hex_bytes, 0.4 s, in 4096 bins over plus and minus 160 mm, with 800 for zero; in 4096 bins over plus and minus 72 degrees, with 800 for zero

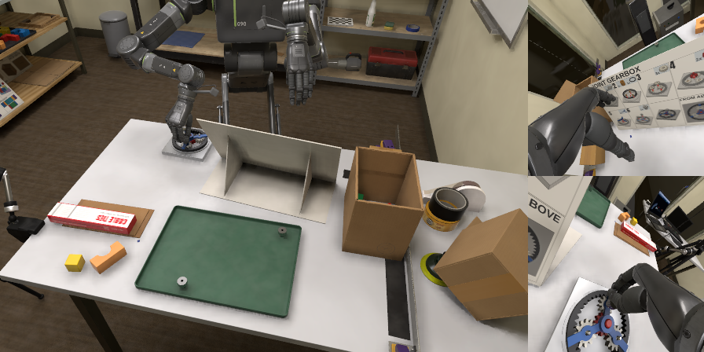R -267 807 1073, 0 100 -1, -43 -1 -90, 0, tips 26 51 119, 22 54 124, 5 52 123, -10 43 56, -21 42 51. L 95 566 1003, 0 100 0, -9 0 100, 96, tips 15 12 123, 21 -106 124, 4 -106 125, -13 -107 122, -28 -104 102. Base. Camera 871, 1 67 74, 100 -2 0

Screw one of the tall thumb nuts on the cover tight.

8197D080A8057F87D2B047BE62187482292D8398019418478077D18767FC7E085F7FA7FC8038008008000008008008008008008008008008008008008008008008007FE802802
